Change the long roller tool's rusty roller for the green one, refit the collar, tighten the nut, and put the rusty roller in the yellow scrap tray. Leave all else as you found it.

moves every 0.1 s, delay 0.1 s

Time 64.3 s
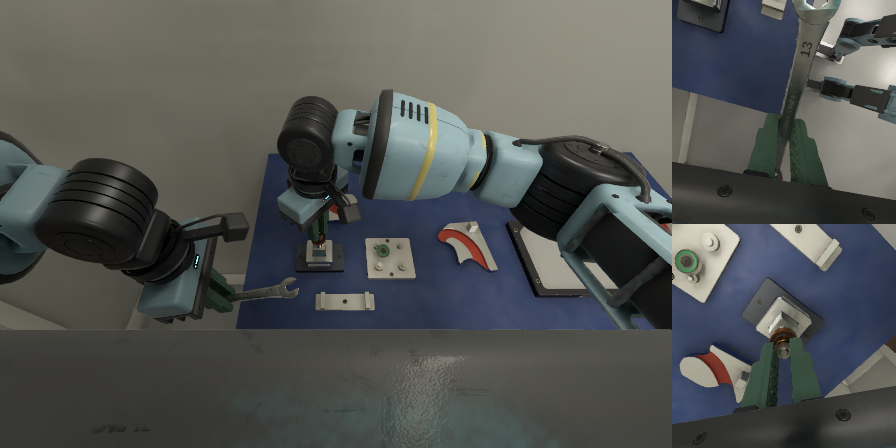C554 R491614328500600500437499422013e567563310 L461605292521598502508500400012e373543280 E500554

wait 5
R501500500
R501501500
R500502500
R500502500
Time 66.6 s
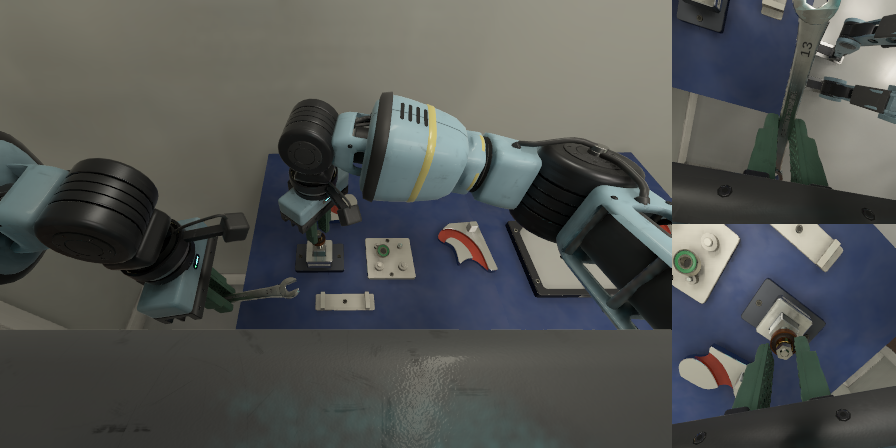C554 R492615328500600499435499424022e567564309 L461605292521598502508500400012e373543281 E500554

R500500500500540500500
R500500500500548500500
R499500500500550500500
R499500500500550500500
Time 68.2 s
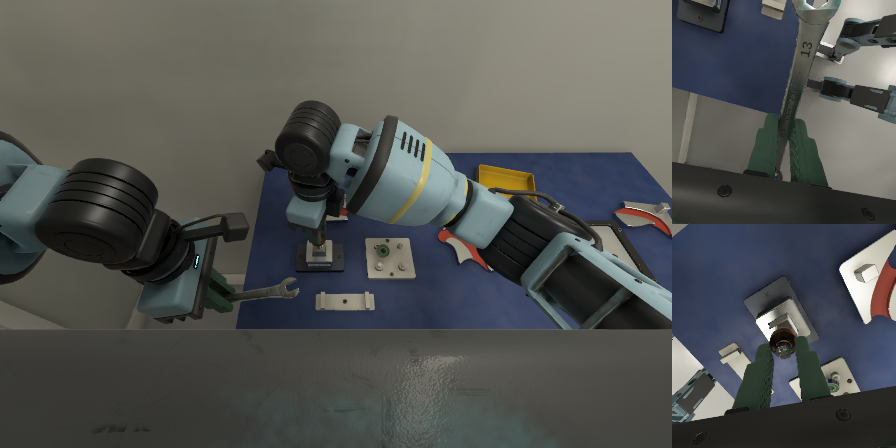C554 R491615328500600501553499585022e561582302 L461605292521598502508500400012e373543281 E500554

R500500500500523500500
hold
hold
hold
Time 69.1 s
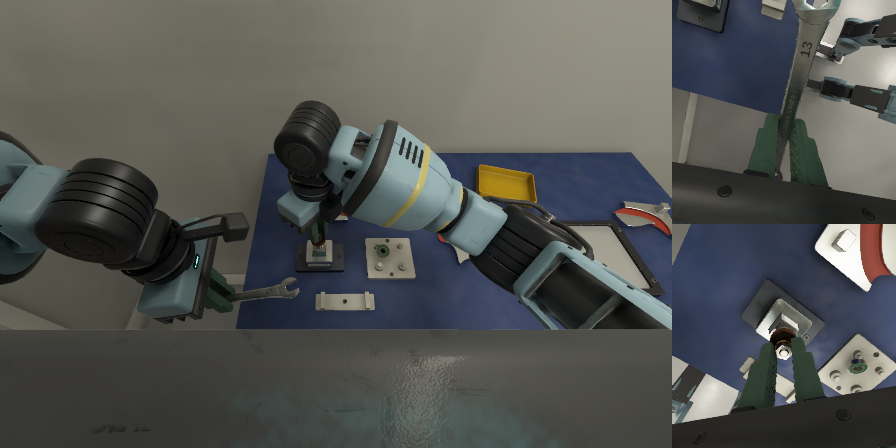C554 R491616328500600501563499578013e560584301 L461605292521598502508500400012e373543281 E500554

hold
R500500500500500500496
R500500500500500500496
R500500500500500500504
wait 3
R500500500500492500500
R500500500500472500500
R500500500500455500500
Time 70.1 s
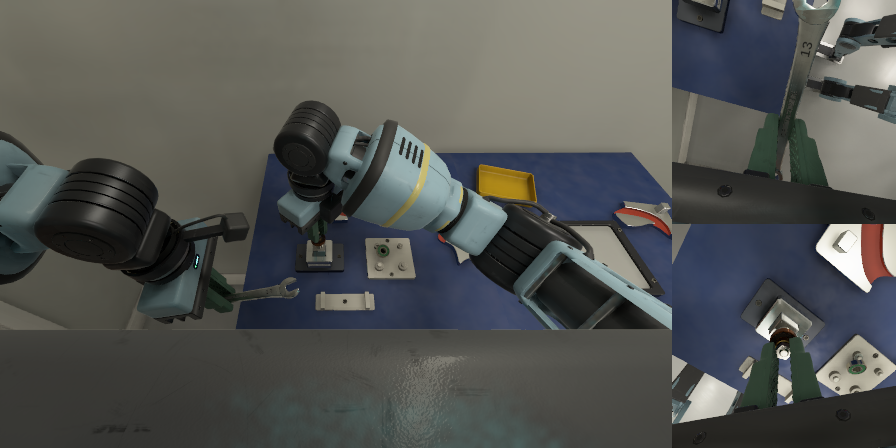C554 R491616328500600501548499588013e561582302 L461605292521598502508500400012e373543281 E500554

R500500500500448500500
R500500500500448500500
R500500500500448500500
R500500500500448500500
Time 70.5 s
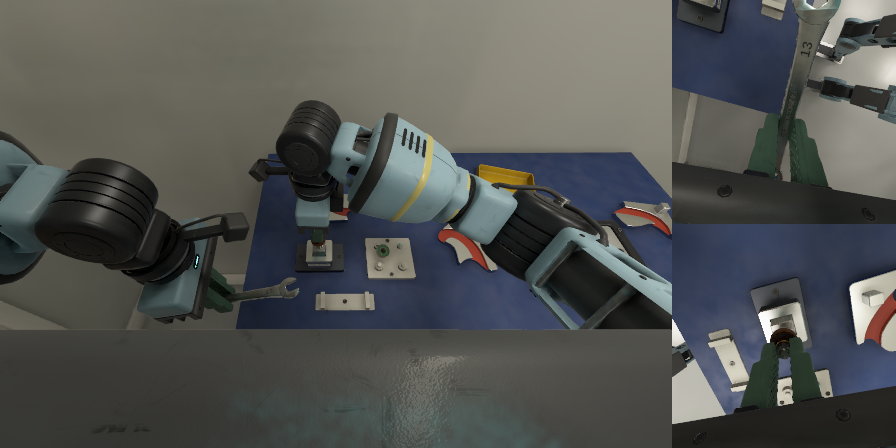C554 R491616328499600500472499596013e564577305 L461605292521598502508500400012e373543281 E500554

R500500500501448500500
R500500500501448500500
R500500500500448500500
R500500500500448500500
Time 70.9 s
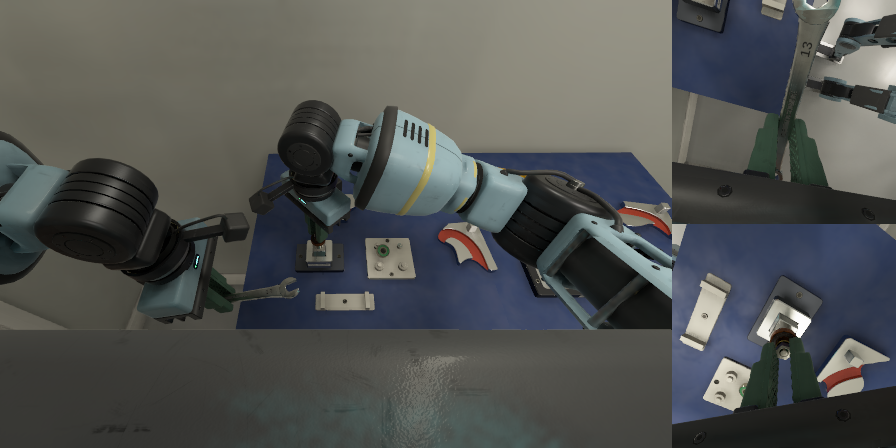C554 R491615328499600500412499548013e565572307 L461605292521598502508500400012e373543281 E500554

R500500500500448500500
R500500500501448500500
R500500500501448500500
R500500500500448500500
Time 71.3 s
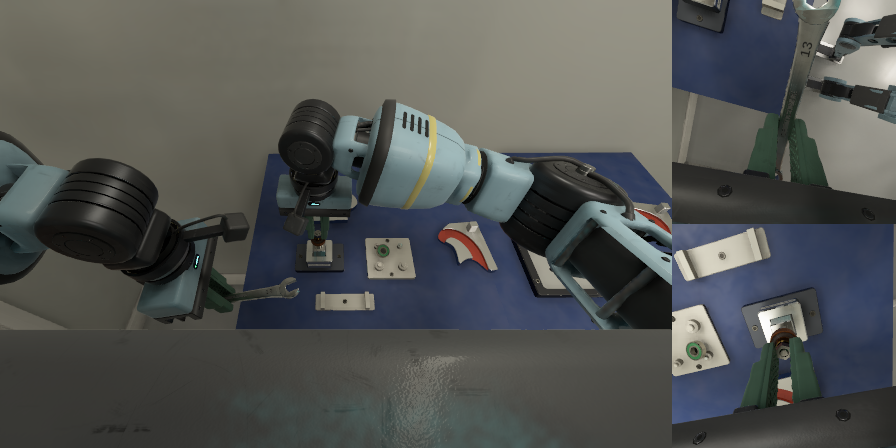C554 R491615328499600500404499472013e566568308 L461605292521598502508500400012e373543281 E500554

R500500501500447500500
R500500500500456500500
R500500500500476500500
hold
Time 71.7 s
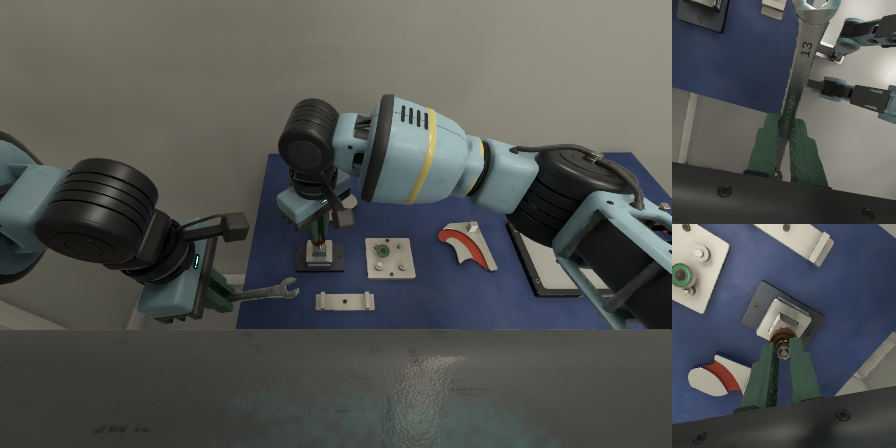C554 R491615328499600499435499424013e566565309 L461605292521598502508500400012e373543281 E500554

hold
R500499500500500500500
R500498500
hold
hold
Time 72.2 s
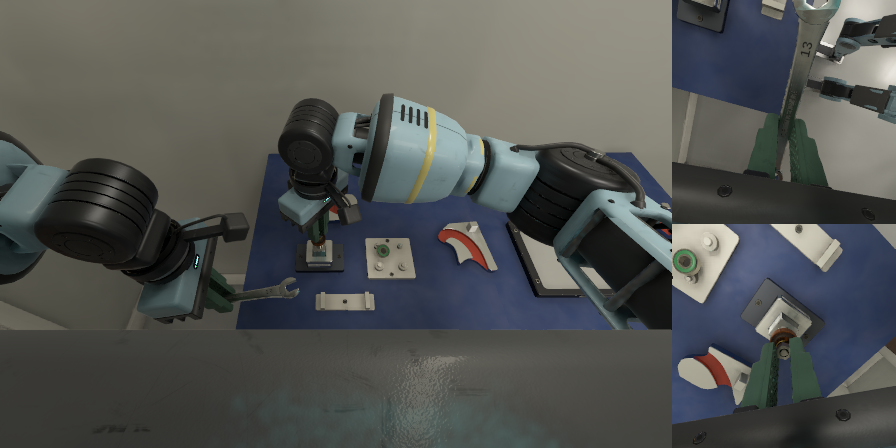C554 R491615328499600499437499422013e566565309 L461605292521598502508500400012e373543280 E500554

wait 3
R500499500
hold
hold
R500499500
hold
R500498500
hold
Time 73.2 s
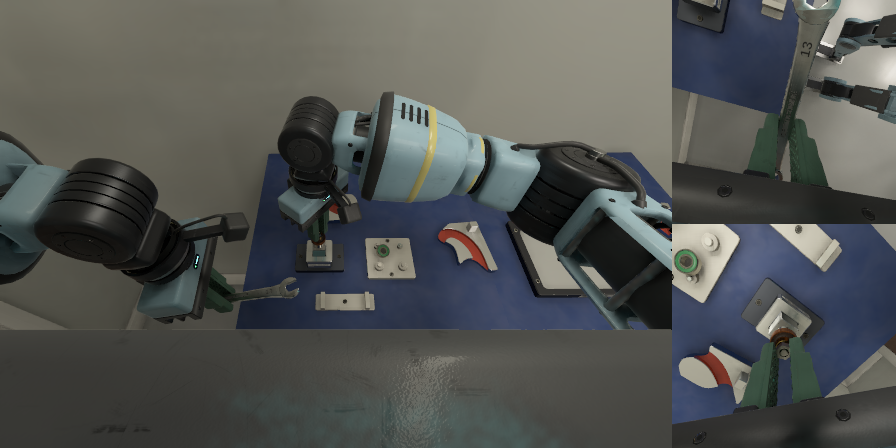C554 R491614328499600499437499422013e566565309 L461605292521598502508500400012e373543280 E500554

hold
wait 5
R500501500
hold
R500501500
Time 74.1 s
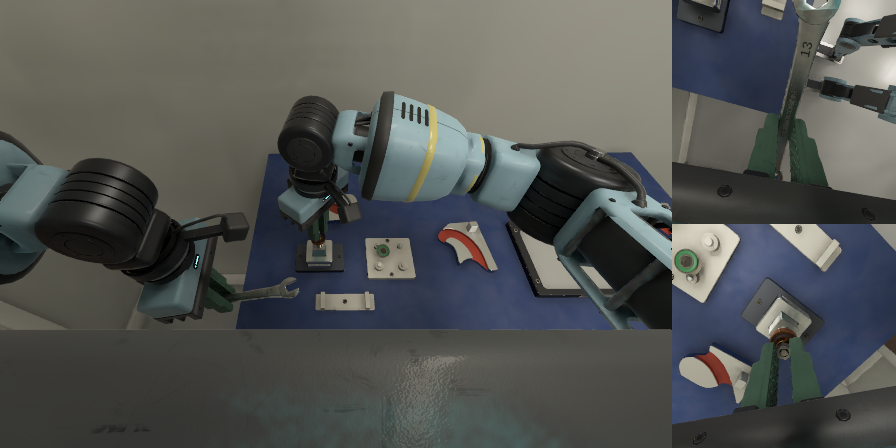C554 R491615328499600499437499422013e566565309 L461605292521598502508500400012e373543281 E500554

R500501500
hold
R500501500
hold
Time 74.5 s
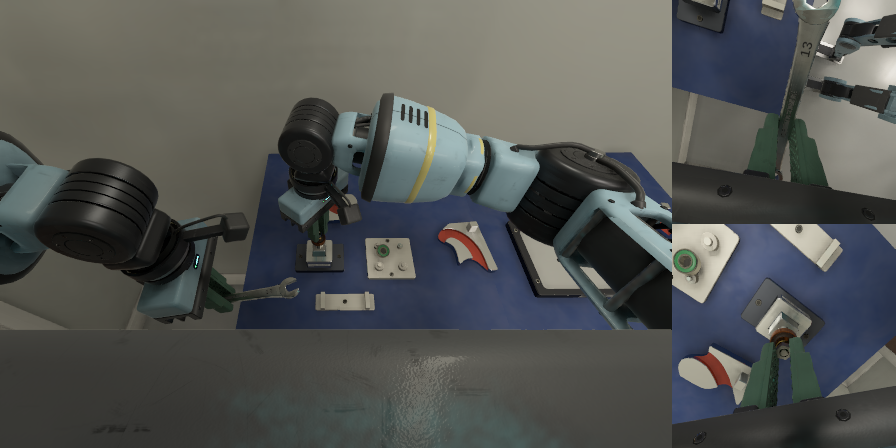C554 R491615328499600499437499422013e566565309 L461605292521598502508500400012e373543281 E500554

hold
R500500500500500500515
R500500500500500500509
hold
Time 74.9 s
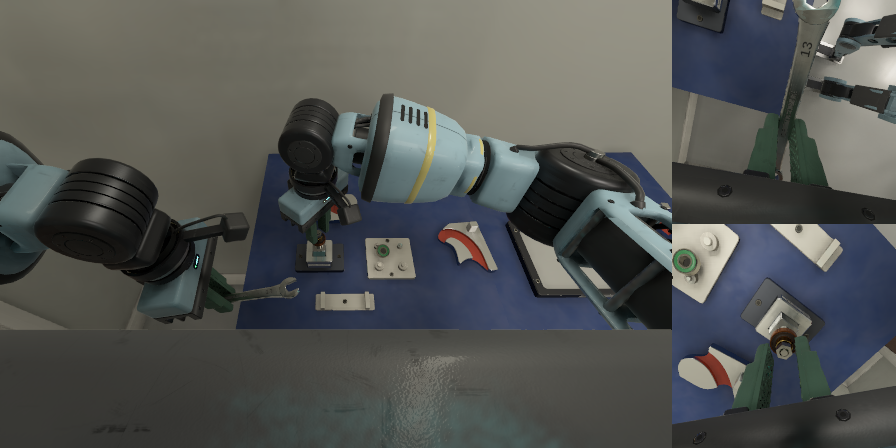C554 R491615328499600499437499422024e566565309 L461605292521598502508500400012e373543281 E500554

hold
hold
hold
R500500500500506500500
R500500500500525500500
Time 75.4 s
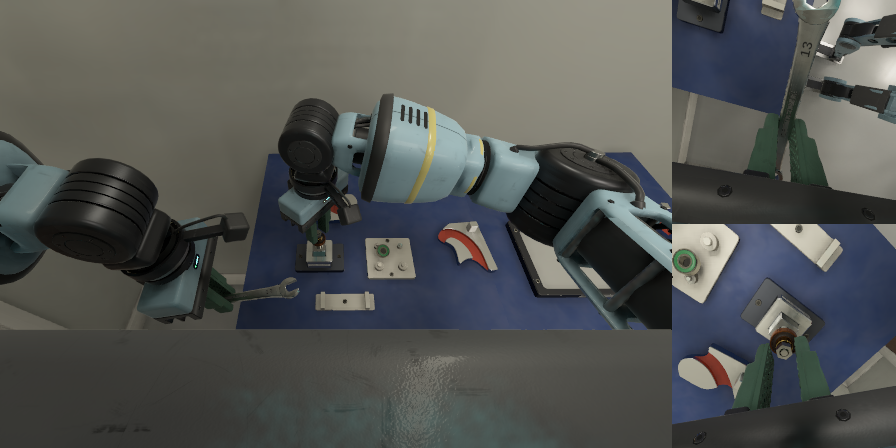C554 R491615328499600499435499424022e566566309 L461605292521598502508500400012e373543281 E500554

R500500500500542500500
R499500500500548500500
R499500500500549500500
R500500499500550500500
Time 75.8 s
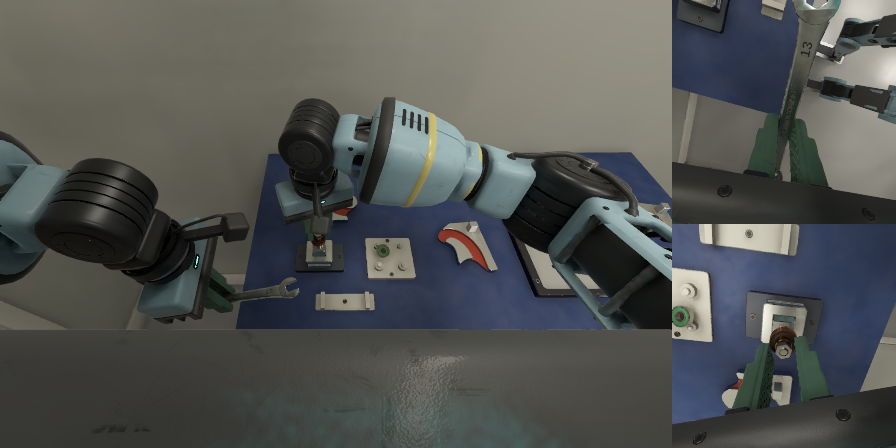C554 R491615328499600500402499482022e566569308 L461605292521598502508500400012e373543281 E500554

R500500500500550500500
R500500500500550500500
R500500500500550500500
R500500500500549500500
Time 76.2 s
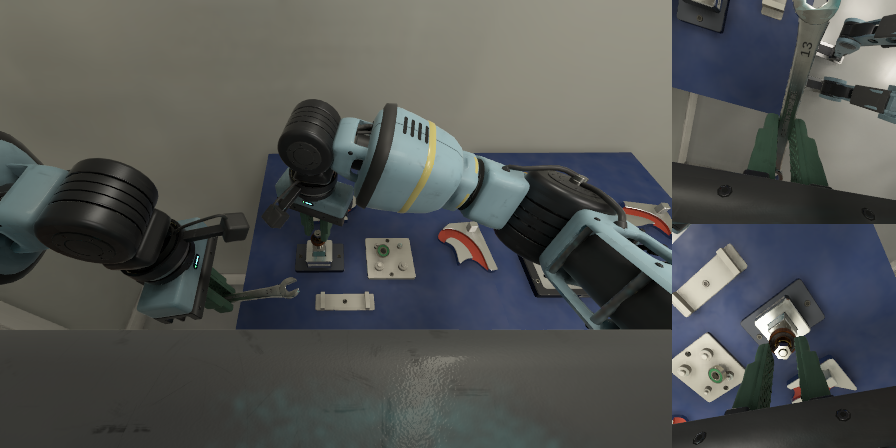C554 R491615328499600501421499562022e565574306 L461605292521598502508500400012e373543281 E500554

R500500500500549500500
R500500500500550500500
R500501500500550500500
R500500500500549500500
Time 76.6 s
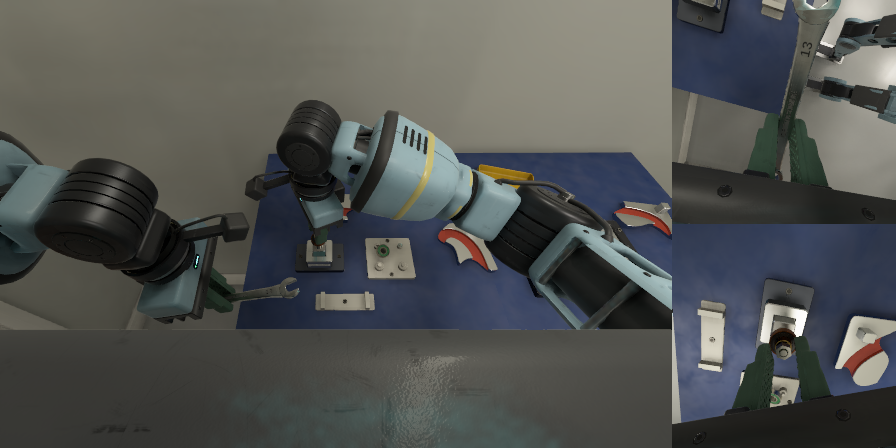C554 R491615328499600501475498597022e563579304 L461605292521598502508500400012e373543281 E500554

R501500500500549500500
R501500500500550500500
R500501500500550500500
R500500500500540500500
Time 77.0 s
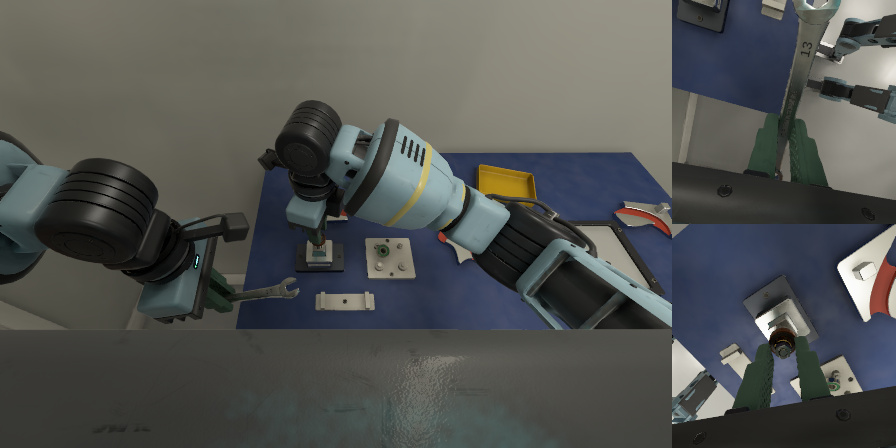C554 R492615328500600501548499588022e560584301 L461605292521598502508500400012e373543281 E500554

R500500500500520500500
hold
hold
R500500500500500500500
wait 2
R500500500500500500494
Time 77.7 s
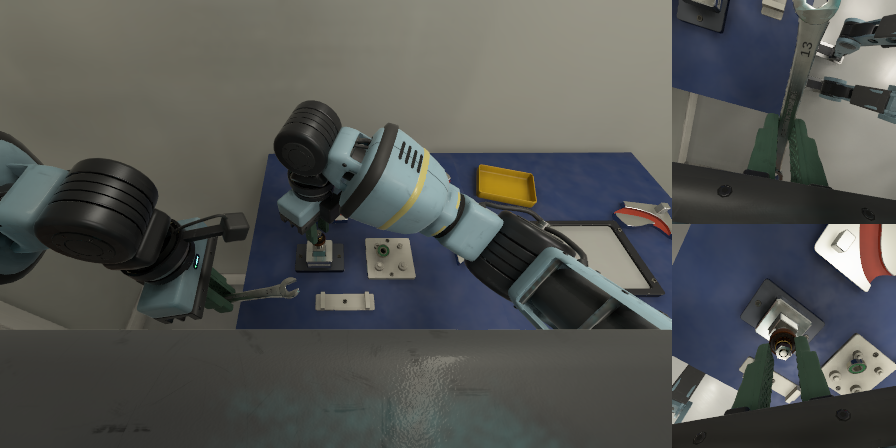C554 R492615328500600501563499578022e559586300 L461605292521598502508500400012e373543281 E500554

hold
R500500500500500500494
hold
R500500500500500500496
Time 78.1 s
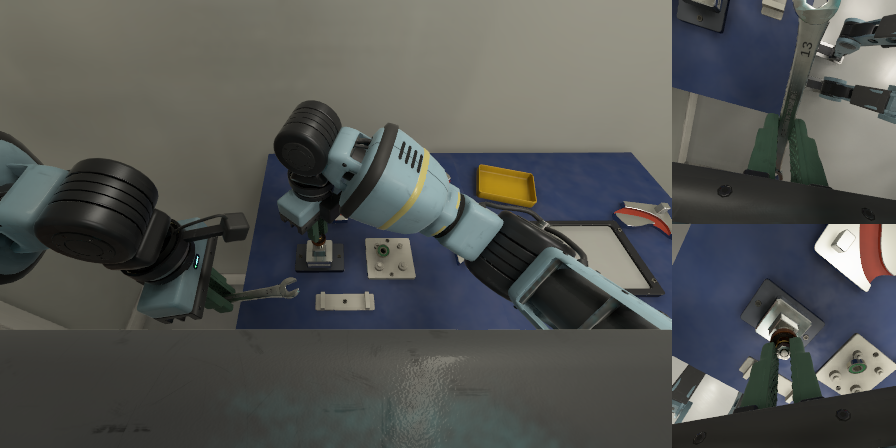C554 R492615328500600501563499578013e559586300 L461605292521598502508500400012e373543281 E500554

hold
R500500500500500500496
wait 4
R500500500500492500500
R500500500500476500500
R500500500500463500500
R500500500500459500500
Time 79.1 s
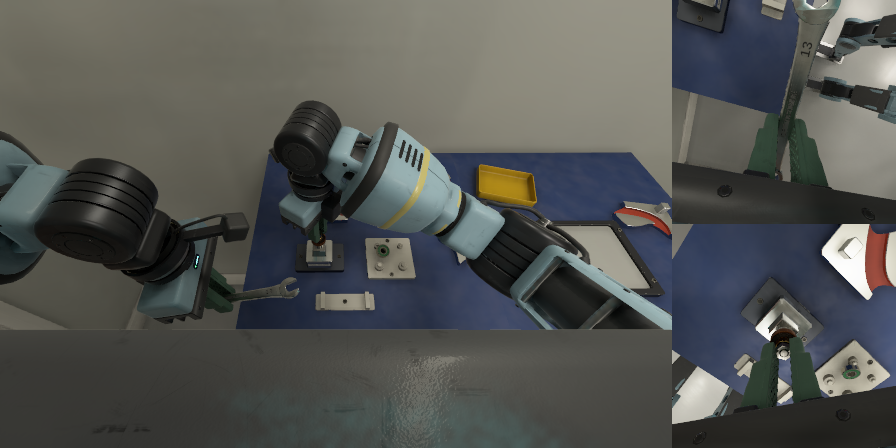C554 R491615328500600501535499594013e560583302 L461605292521598502508500400012e373543281 E500554

R500500500500461500500
R500500500500475500500
hold
hold
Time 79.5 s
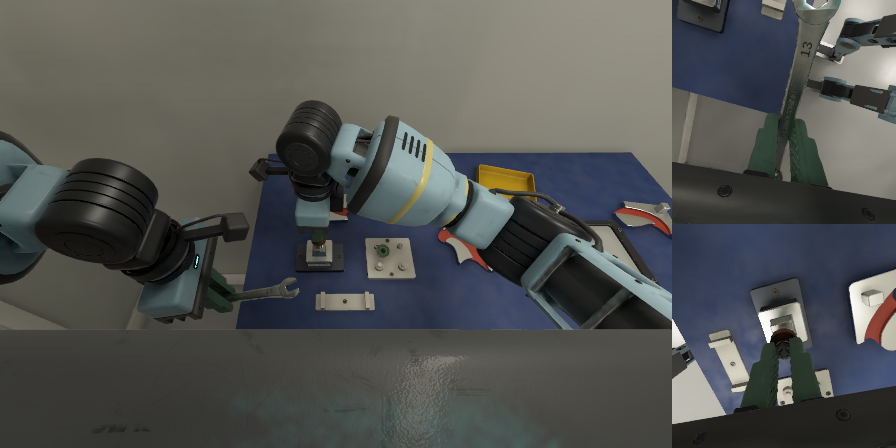C554 R491615328499600501498499600013e562581303 L461605292521598502508500400012e373543281 E500554

R500499500500500500500
R500498500e502494503
hold
hold
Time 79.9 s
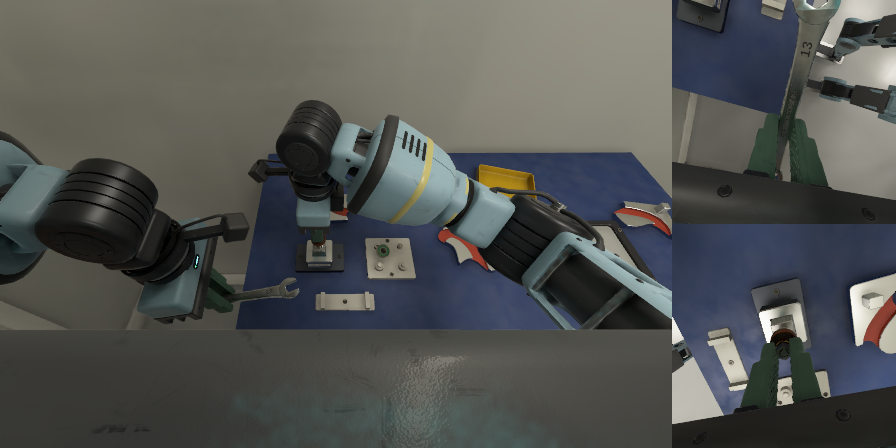C554 R491615328499600501498499600013e563579304 L461605292521598502508500400012e373543280 E500554

hold
R500499500
hold
R500498500e502494503
Re503492504
hold
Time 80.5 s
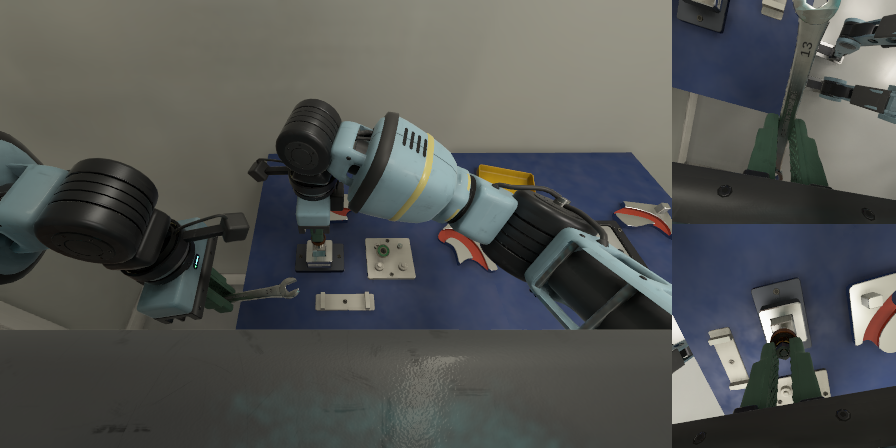C554 R491615328499600501498499600013e563577305 L461605292521598502508500400012e373543281 E500554

Re501496502
R500499500
Re502494502
R500499500
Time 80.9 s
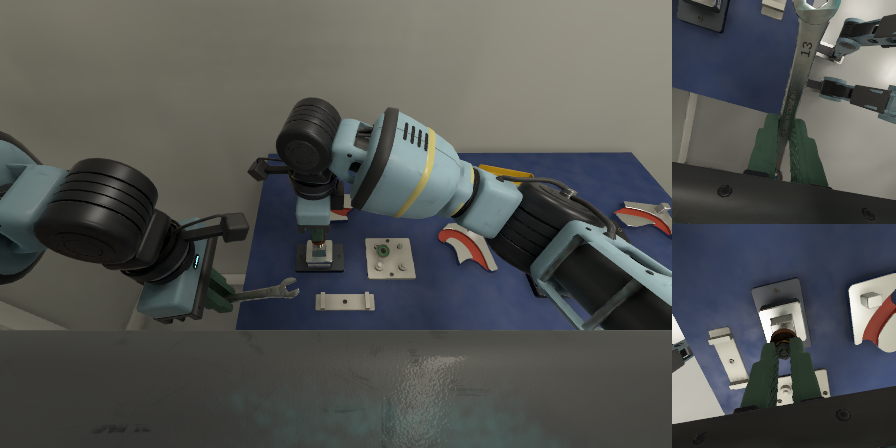C554 R491614328499600501498499600013e564576305 L461605292521598502508500400012e373543280 E500554

R500498500
Re501497502
hold
hold
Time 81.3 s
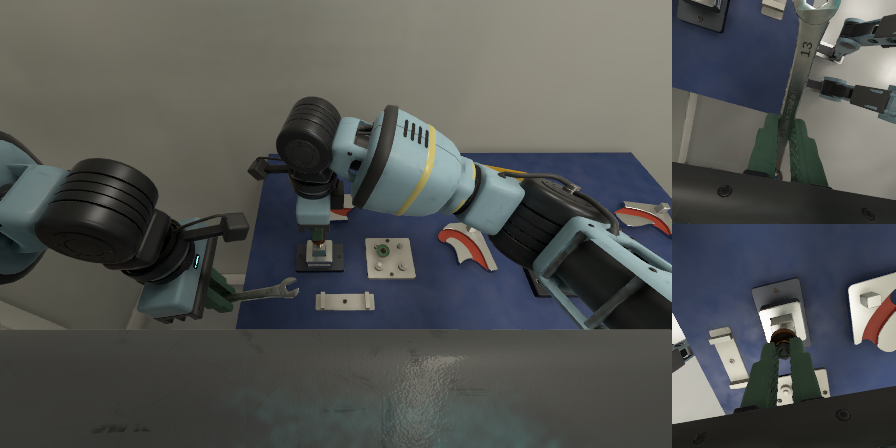C554 R491614328499600501498499600013e564575306 L461605292521598502508500400012e373543281 E500554

hold
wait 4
R500501499
R500502499
R500502500
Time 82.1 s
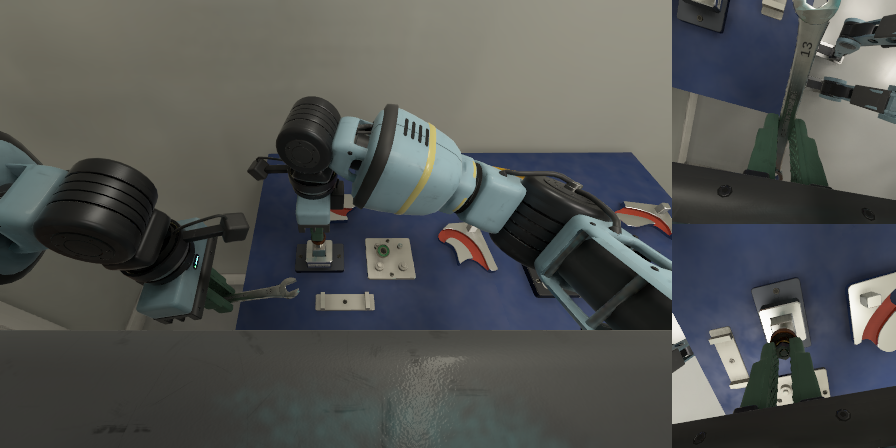C554 R491615328499600501498499600013e564575306 L461605292521598502508500400012e373543280 E500554

R500501500
R500501500
R500501500
hold
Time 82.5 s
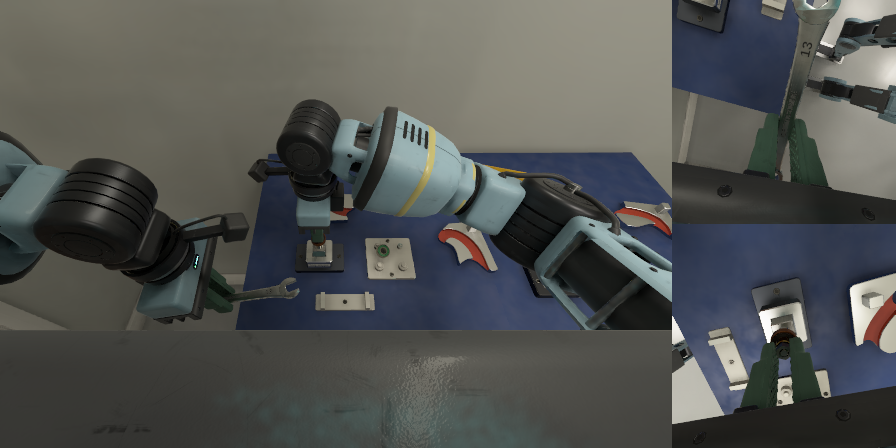C554 R491615328499600501498499600013e564575306 L461605291521598502508500400012e373543280 E500554

R500500500
hold
hold
R500500500500500500514
R500500500500500500509
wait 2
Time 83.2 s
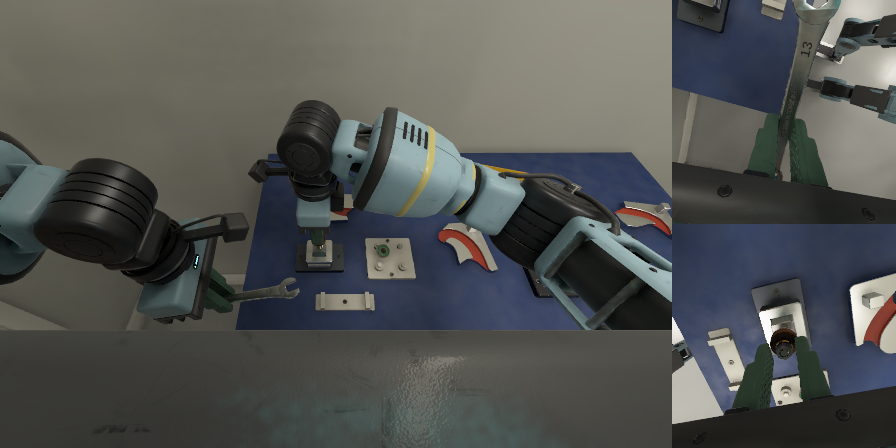C554 R491615328499600501498499600022e564575306 L461605292521598502508500400012e373543280 E500554

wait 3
R500500500500500500494
hold
R500500500500500500494
R500500500500500500494
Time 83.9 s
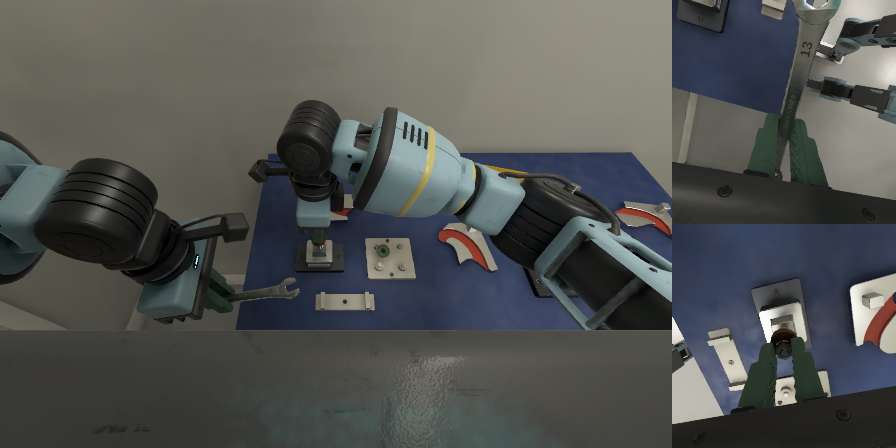C554 R491615328499600501498499600015e564575306 L461605292521598502508500400012e373543280 E500554

hold
R500500500500500500496
hold
R500500500500500500496
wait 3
R500500500500497500500
R500500500500489500500
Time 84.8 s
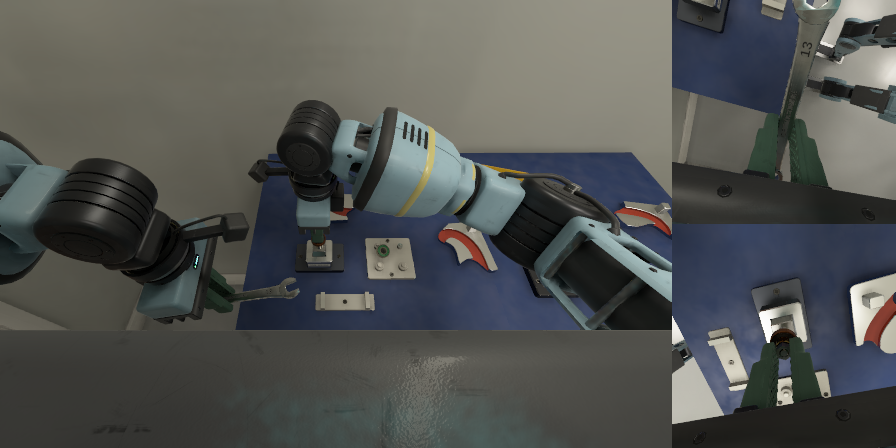C554 R491615328499600501497499600013e564575306 L461605292521598502508500400012e373543280 E500554

R500500500500482500500
R500500500500480500500
R500500500501480500500
R500500500501479500500
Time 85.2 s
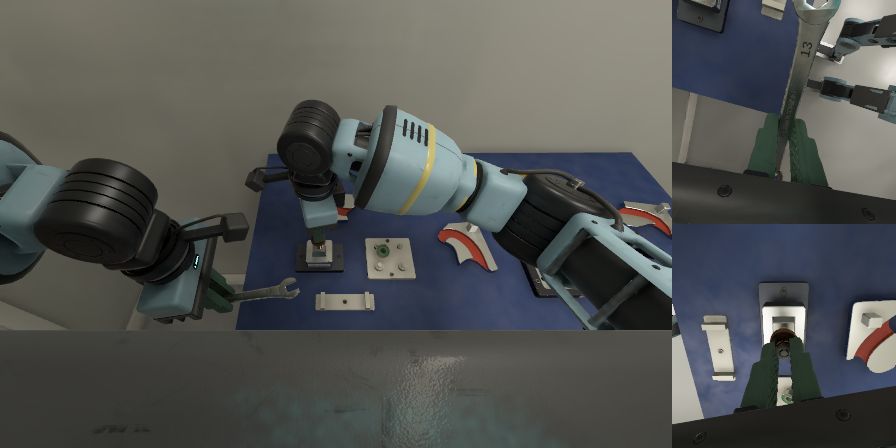C554 R491615328499600501469499595013e565573306 L461605291521598502508500400012e373543280 E500554

R500500500500479500500
R500500500500480499500
R500500500500480499500
R500500500500480500500
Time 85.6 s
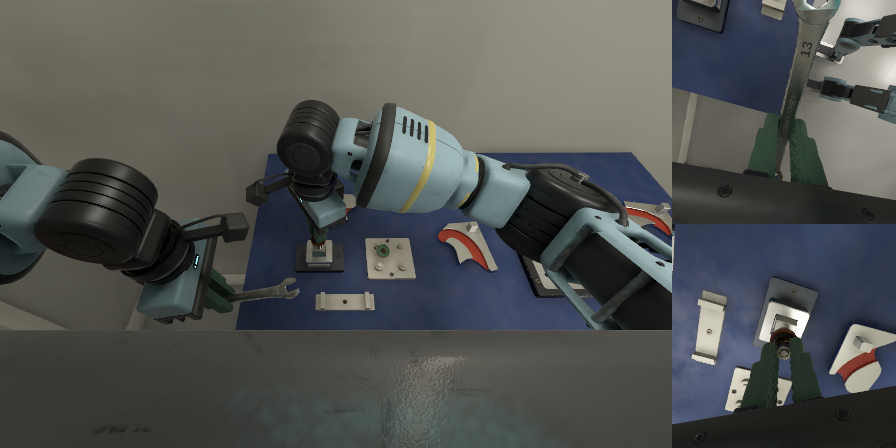C554 R491615328499600501438499578013e565571307 L461605291521598502508500400012e373543280 E500554

R500500500500480500500
R500500500501479500500
R500500500501479500500
R500500500500481500500
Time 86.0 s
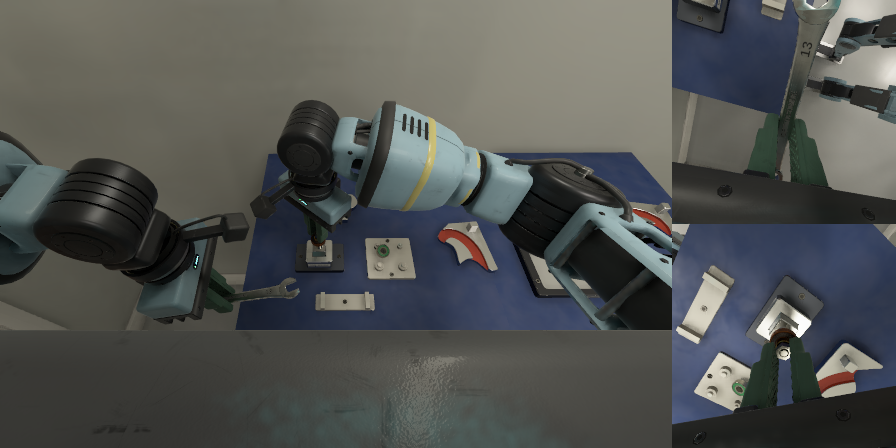C554 R491615328499600501417499555013e566570308 L461605291521598502508500400012e373543280 E500554

R500500500500487500500
hold
hold
R500500500500499500500
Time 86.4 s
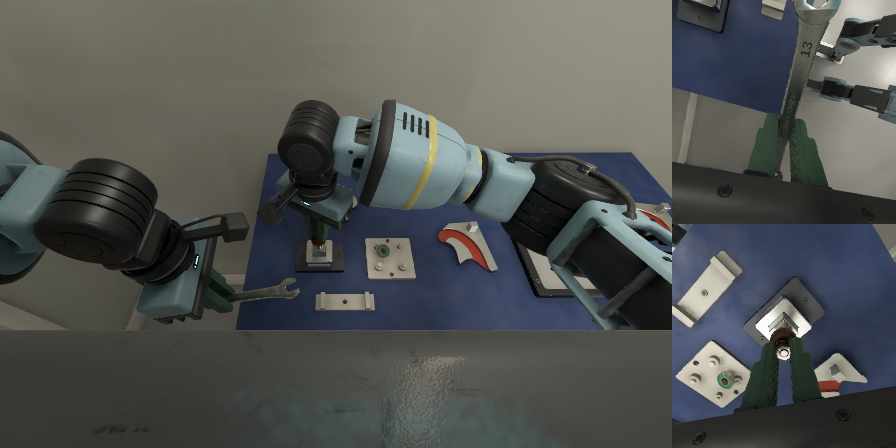C554 R491615328499600501412499548013e566569308 L461605291521598502508500400012e373543280 E500554

R500500500500483500500
R500500500500464499500
R500500500501454499500
R500500500501451500500
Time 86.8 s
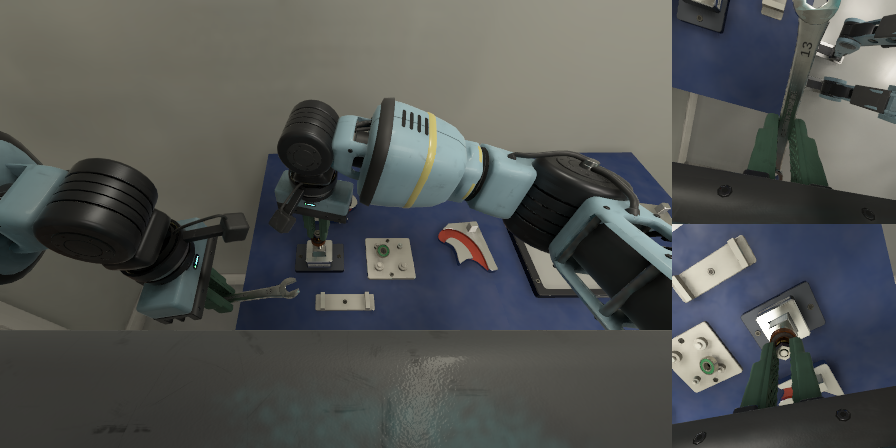C554 R491615328500600501400500497013e566567309 L461605292521598502508500400012e373543280 E500554

R500500500500450500500
R500500500500450499500
R500500500500451499500
R500500500500459500500
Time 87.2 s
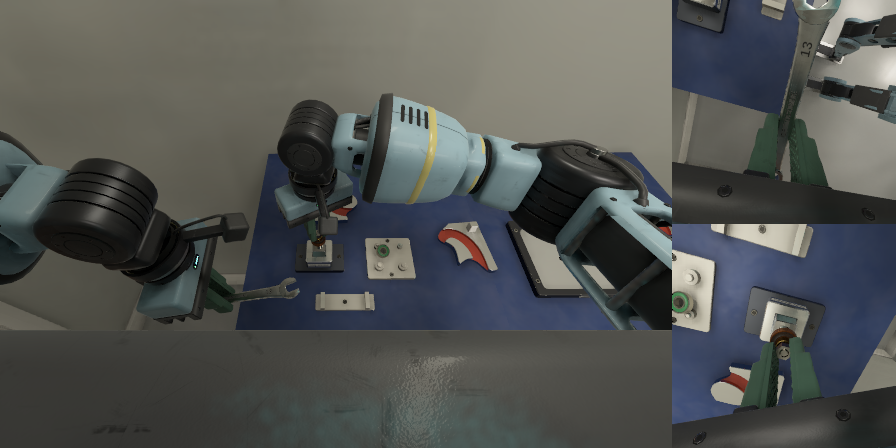C554 R491615328500600501428500431013e567564309 L461605292521598502508500400012e373543280 E500554

R500500500500477500500
hold
hold
R500499500
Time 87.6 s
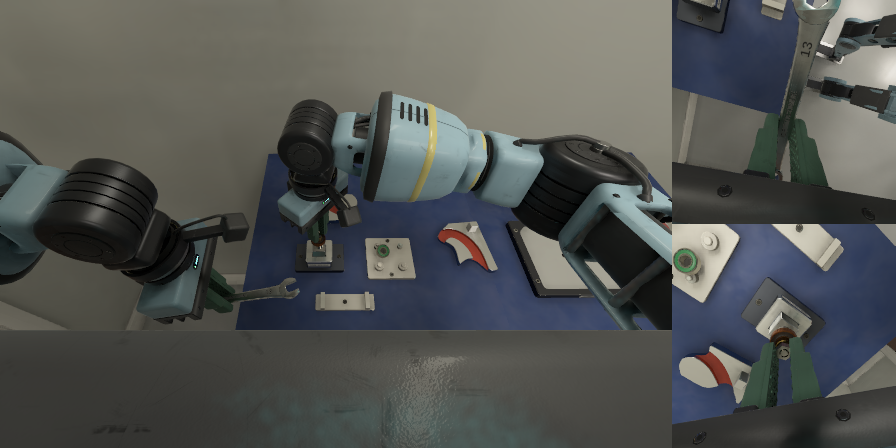C554 R491615328500600501437500422013e567563310 L461605292521598502508500400012e373543280 E500554

R500498500
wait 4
R500499500
hold
hold
R500499500
